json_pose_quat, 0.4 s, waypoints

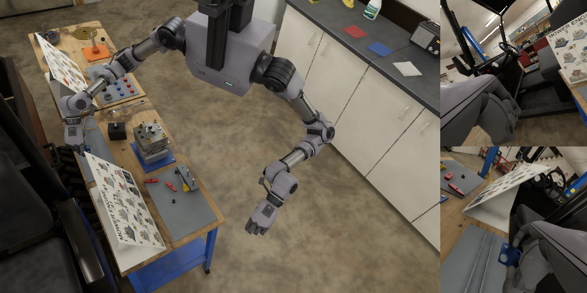R 436 -474 86, 5 3 -100, 76 65 6, 24, tips 15 21 108, 23 73 109, 5 45 64, -12 42 57, -28 39 53. L 435 359 188, 32 -14 -94, -94 9 -34, 0, tips 21 -44 80, 20 -47 125, 5 -44 74, -11 -40 66, -27 -37 60. Base. Camera 933 397 1256, -58 -23 -78, -47 88 9
{"right": {"position": [0.436, -0.474, 0.086], "rotation": [0.019, 0.419, 0.907, 0.024], "gripper": 0.024, "thumb": [0.015, 0.021, 0.108], "index": [0.023, 0.073, 0.109], "middle": [0.005, 0.045, 0.064], "ring": [-0.012, 0.042, 0.057], "little": [-0.028, 0.039, 0.053]}, "left": {"position": [0.435, 0.359, 0.188], "rotation": [0.074, -0.653, 0.736, -0.164], "gripper": 0.000, "thumb": [0.021, -0.044, 0.080], "index": [0.020, -0.047, 0.125], "middle": [0.005, -0.044, 0.074], "ring": [-0.011, -0.040, 0.066], "little": [-0.027, -0.037, 0.060]}, "base": [0.000, 0.000, 0.000]}

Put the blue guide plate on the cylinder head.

{"right": {"position": [0.427, -0.482, 0.126], "rotation": [0.035, 0.617, 0.786, 0.018], "gripper": 0.009, "thumb": [0.015, 0.024, 0.107], "index": [0.023, 0.070, 0.108], "little": [-0.027, 0.039, 0.053]}, "left": {"rotation": [0.075, -0.653, 0.736, -0.163], "thumb": [0.021, -0.045, 0.081], "index": [0.021, -0.047, 0.125]}}
